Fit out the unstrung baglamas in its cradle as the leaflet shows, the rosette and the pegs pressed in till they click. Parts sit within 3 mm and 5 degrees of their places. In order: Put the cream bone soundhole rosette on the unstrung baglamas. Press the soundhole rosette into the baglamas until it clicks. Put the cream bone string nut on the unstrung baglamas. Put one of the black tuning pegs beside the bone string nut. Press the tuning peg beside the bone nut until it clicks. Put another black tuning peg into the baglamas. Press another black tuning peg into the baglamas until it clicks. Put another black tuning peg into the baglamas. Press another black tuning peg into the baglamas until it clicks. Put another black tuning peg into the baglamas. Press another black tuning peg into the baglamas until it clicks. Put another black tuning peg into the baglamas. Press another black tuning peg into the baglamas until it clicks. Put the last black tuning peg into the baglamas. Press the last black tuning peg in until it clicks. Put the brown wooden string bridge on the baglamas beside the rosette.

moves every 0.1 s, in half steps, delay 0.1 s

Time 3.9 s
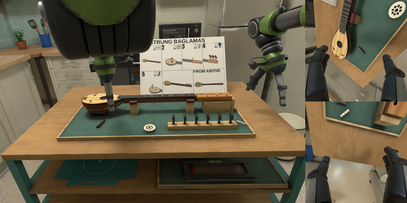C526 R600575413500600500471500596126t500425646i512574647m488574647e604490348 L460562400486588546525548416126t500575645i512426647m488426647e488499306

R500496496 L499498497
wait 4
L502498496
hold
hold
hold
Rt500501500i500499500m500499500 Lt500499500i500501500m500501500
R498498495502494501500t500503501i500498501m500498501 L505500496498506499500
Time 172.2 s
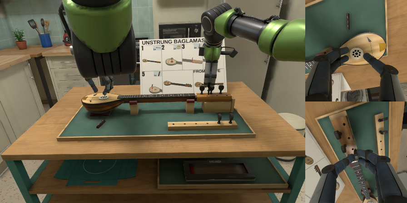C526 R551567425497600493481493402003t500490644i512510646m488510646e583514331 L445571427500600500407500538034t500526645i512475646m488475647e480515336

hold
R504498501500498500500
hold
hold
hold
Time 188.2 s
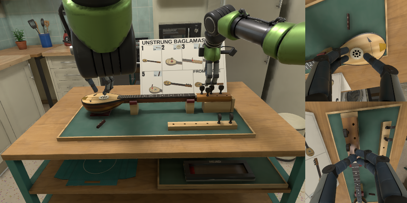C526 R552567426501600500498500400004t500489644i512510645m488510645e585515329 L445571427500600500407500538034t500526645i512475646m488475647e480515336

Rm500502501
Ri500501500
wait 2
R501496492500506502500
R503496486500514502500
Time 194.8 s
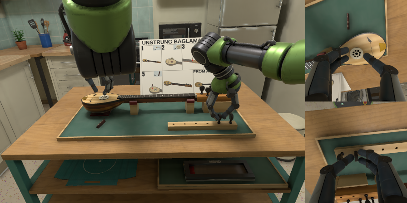C526 R555586396495600500400495502008t500487645i512513646m488512646e583518322 L445571427500600500407500538034t500526645i512475646m488475647e480515336

Rt500499500i500501500m500501500
Rt500502500i500499500m500498500
Rt500505499i500497499m500496499
Rt500507497i500495498m500494498
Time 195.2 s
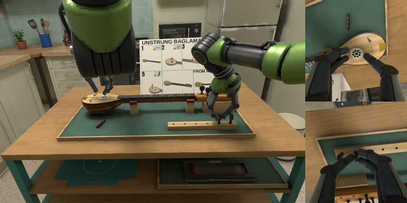C526 R555586396495600500400495502007t500488645i512512646m488511646e583518322 L445571427500600500407500538034t500526645i512475646m488475647e480515336

Ri500495498
Ri500494498m500494498
Rt500505498
hold
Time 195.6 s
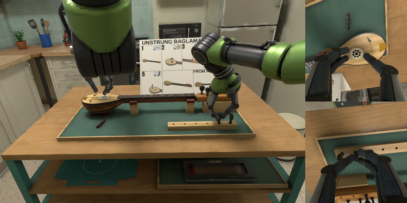C526 R555586396495600500400495502004t500489644i512511645m488509646e583518322 L445571427500600500407500538034t500526645i512475646m488475647e480515336

Ri500495499
hold
hold
R502494498
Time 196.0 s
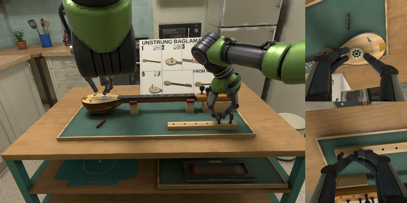C526 R555586396495600500400495502004t500489644i512511646m488509646e583518322 L445571427500600500407500538034t500526645i512475646m488475647e480515336

R502488498
R504484499
R504480499
R502478498
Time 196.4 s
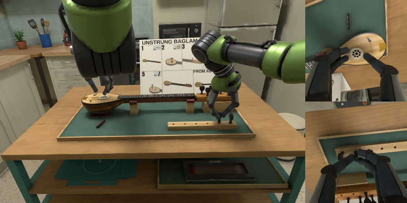C526 R555584396495600500400495502004t500489644i512511646m488509646e583518322 L445571427500600500407500538034t500526645i512475646m488475647e480515336

R500476498
R502476500500498500500
R503476505500494500500
R504476513500486500500
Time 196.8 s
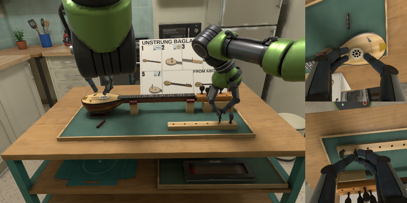C526 R555580397495600500400495501004t500489644i512511646m488509646e583518321 L445571427500600500407500538034t500526645i512475646m488475647e480515336

R503476519500478500500
R502476525500470500500
R501474527500466500500
R503474529500464500500
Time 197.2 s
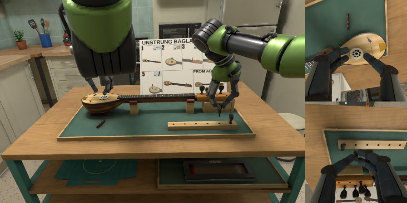C526 R556577400495600499401495488004t500489644i512511646m488509646e583518322 L445571427500600500407500538034t500526645i512475646m488475647e480515336

R506476525502464500500
R508478524502464500500
R508478522502464500500
R506478521502464500500
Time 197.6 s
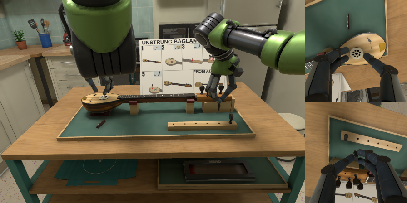C526 R556573405495600498406495467004t500489644i512511646m488509646e583517323 L445571427500600500407500538034t500526645i512475646m488475647e480515336

R507480520502464502500
R507484518502464502500
R509484516500462502500
R509484516500462500500
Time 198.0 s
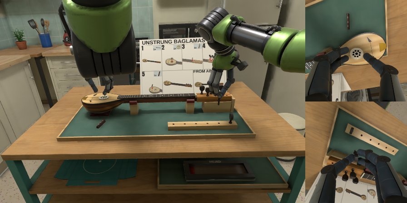C526 R557570408495600498415494448004t500489644i512511646m488509646e584518323 L445571427500600500407500538034t500526645i512475646m488475647e480515336

R509484518500462500500
R509486516502462500500
R509488516502462502500
R509490516502462502500
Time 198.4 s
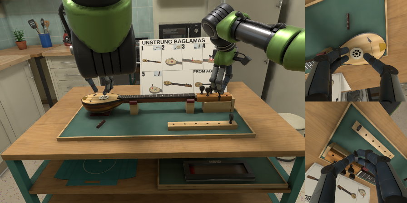C526 R559567412496600496430494429004t500489644i512511646m488509646e586518323 L445571427500600500407500538034t500526645i512475646m488475647e480515336

R509492518500462502500
R509496518500462500500
R509498518500462500500
R507498518502464500500
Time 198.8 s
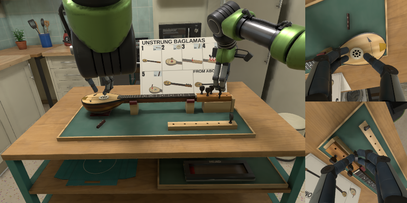C526 R560567415496600495446494416004t500489644i512511646m488509646e587518323 L445571427500600500407500538034t500526645i512475646m488475647e480515336

R505498517502466500500i500494497m500496498
R505498517502466500500
R505500517500466500500
R505500517500468500500
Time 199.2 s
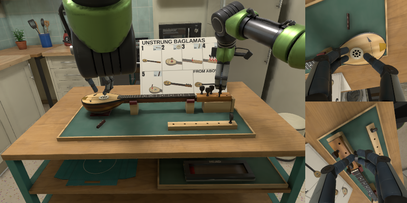C526 R560567418497600495464494407003t500489644i512510645m488509646e587518324 L445571427500600500407500538034t500526645i512475646m488475647e480515336

R503500517500468500500
R503498519502470500500
R503498519502470502500
R503498517502472502500
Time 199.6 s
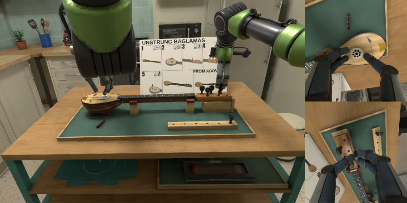C526 R561567421498600494482494402003t500489644i512510645m488509646e588517325 L445571427500600500407500538034t500526645i512475646m488475647e480515336

R503500515500474500500
R503500515500476500500
R501500514500476500500
R502500513502478500500
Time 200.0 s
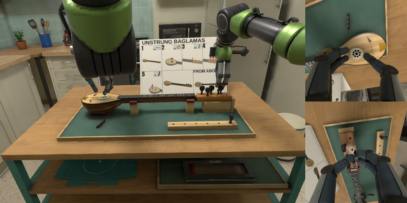C526 R561567424499600494497494400003t500489644i512510645m488509646e588517327 L445571427500600500407500538034t500526645i512475646m488475647e480515336

R500500510502480500500
R501500506502486500500
hold
hold
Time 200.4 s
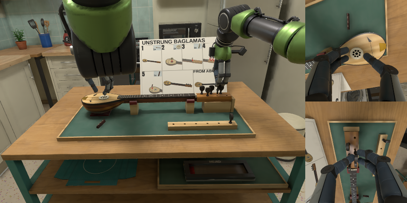C526 R561567426500600494508495400003t500489644i512510645m488509646e588516329 L445571427500600500407500538034t500526645i512475646m488475647e480515336

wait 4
R500500498498498500500
R501502496498494500500
R501504496498494500500
R503506496498494500500
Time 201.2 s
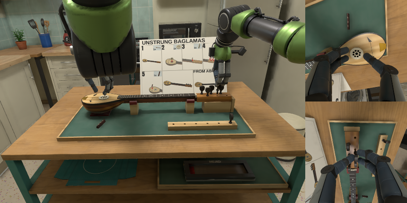C526 R561568426500600494509494401003t500489644i512510645m488509646e588516329 L445571427500600500407500538034t500526645i512475646m488475647e480515336

R503506496
R502502498
hold
hold
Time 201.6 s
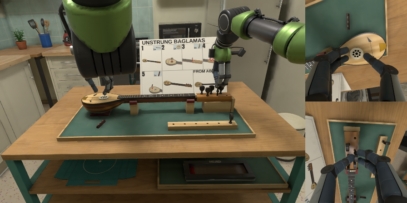C526 R561569426500600493512493401003t500489644i512510645m488509646e588516330 L445571427500600500407500538034t500526645i512475646m488475647e480515336

hold
hold
hold
R500498500
R500498502
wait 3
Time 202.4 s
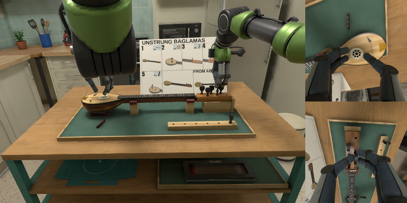C526 R561569427500600493512493401003t500489644i512510645m488509646e588516330 L445571427500600500407500538034t500526645i512475646m488475647e480515336

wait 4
R503502496
hold
R503504496
R500502498
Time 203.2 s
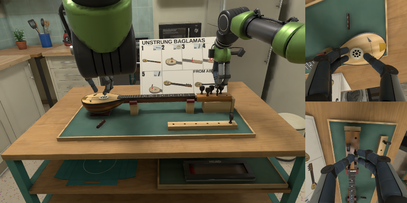C526 R561569427500600493512493401003t500489644i512510645m488509646e588516330 L445571427500600500407500538034t500526645i512475646m488475647e480515336

R500502498
R500502498
hold
hold
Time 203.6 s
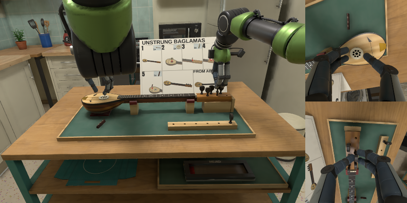C526 R561570427500600493512493401003t500489644i512510645m488509646e588516330 L445571427500600500407500538034t500526645i512475646m488475647e480515336

hold
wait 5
R503500496
R505502497
R505504495
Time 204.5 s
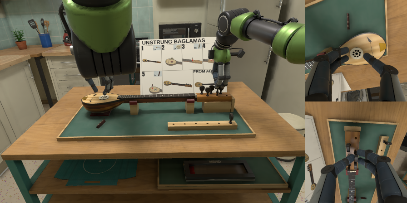C526 R561570427500600493512493401003t500489644i512510645m488509646e588516330 L445571427500600500407500538034t500526645i512475646m488475647e480515336

hold
R503504496
R503504496
R503506496
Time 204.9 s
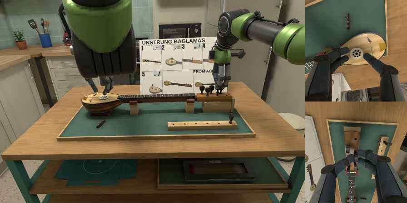C526 R561570426500600493512493401003t500489644i512510645m488509645e589516330 L445571427500600500407500538034t500526645i512475646m488475647e480515336

hold
hold
hold
hold
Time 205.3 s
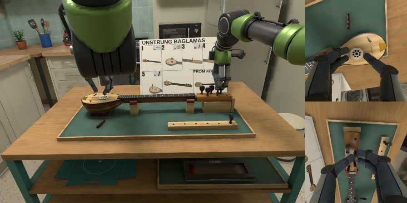C526 R561571426500600493512493401003t500489644i512510645m488509645e589516329 L445571427500600500407500538034t500526645i512475646m488475647e480515336

hold
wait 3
Rt500503499i500497499m500498499
Rt500501500i500499500m500499500
R502496498t500498500i500501500m500501500
